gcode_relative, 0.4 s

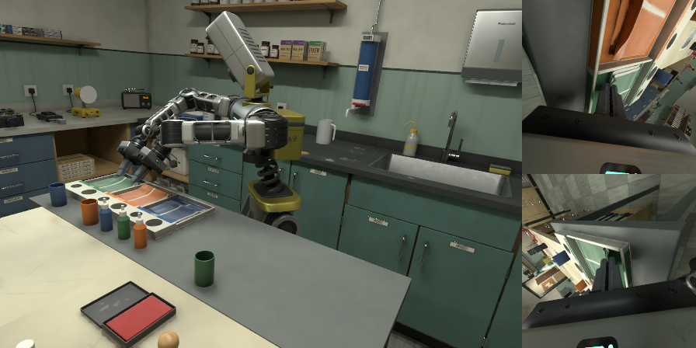R 524 -172 25, 43 58 -69, -55 -44 -71, 2. L 467 -97 24, 65 30 -70, 55 45 71, 2. Base. Camera 380 1145 466, -30 -90 -31, -95 29 7

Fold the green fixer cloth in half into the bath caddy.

T1 G91 G1 X-1.8 Y-0.8 Z1.1 A-0.2 B0.3 C0.1 S17.4
T2 G91 G1 X-2.4 Y-2.2 Z1.7 A0.2 B0.4 C0.4 S17.4
